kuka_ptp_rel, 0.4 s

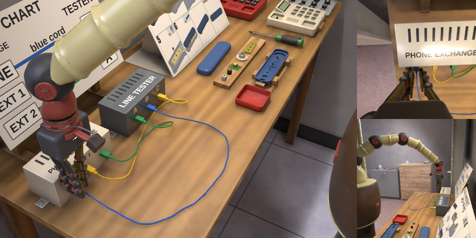R joints -30 53 21 55 0 51 33, 683 376 59, -1 0 -100, -5 -100 0, 13. Torso joints 305. Camera 255 766 716, 33 -68 -66, -90 -45 1

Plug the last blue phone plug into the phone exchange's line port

PTP_REL {A1 0.22, A2 0.82, A3 -0.53, A4 -0.90, A5 0.21, A6 0.87, A7 -0.38}
GRIP(0.1)
